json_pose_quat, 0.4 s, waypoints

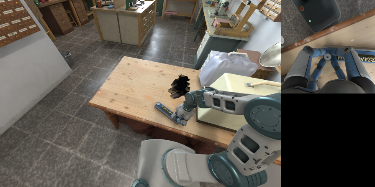R 352 -50 48, 0 0 -100, 97 25 0, 31, tips 0 -24 158, 25 0 158, 0 25 157, -24 0 157. Camera 14 176 726, 60 10 -79, 17 -99 0
{"arm": {"position": [0.352, -0.050, 0.048], "rotation": [0.000, 0.613, 0.790, -0.001], "gripper": 0.031, "thumb": [0.000, -0.024, 0.158], "index": [0.025, 0.000, 0.158], "middle": [0.000, 0.025, 0.157], "ring": [-0.024, 0.000, 0.157]}}

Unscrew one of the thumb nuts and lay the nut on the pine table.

{"arm": {"position": [0.351, -0.050, 0.048], "rotation": [-0.001, 0.898, 0.441, -0.001], "gripper": 0.030, "middle": [0.000, 0.024, 0.157]}}
